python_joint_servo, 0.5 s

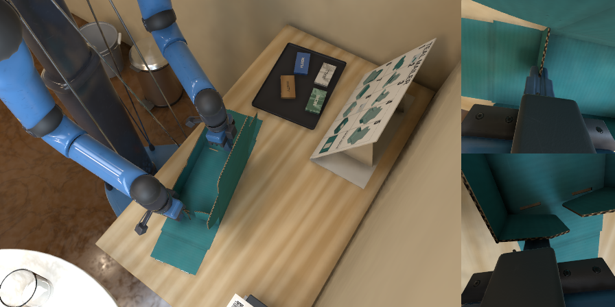R joints 6 -22 104 7 -72 -99, 323 -214 830, 18 11 -98, 98 1 18, 0. L joints -35 -10 99 -8 -79 40, 361 53 856, 21 2 -98, 7 -100 0, 2. Torso joints 819. Base. Camera 667 -453 1912, -24 41 -88, 90 44 -4
right.servo_j([0.108, -0.387, 1.806, 0.130, -1.258, -1.733])
right.gripper.move(0.000)
left.servo_j([-0.618, -0.177, 1.720, -0.139, -1.382, 0.700])
left.gripper.move(0.002)
torso.move(0.819)
base.move(0.000, 0.000, 0.000)

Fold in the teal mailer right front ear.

right.servo_j([-0.037, -0.311, 1.761, 0.122, -1.387, -1.579])
left.servo_j([-0.614, -0.162, 1.692, -0.130, -1.396, 0.684])
left.gripper.move(0.000)
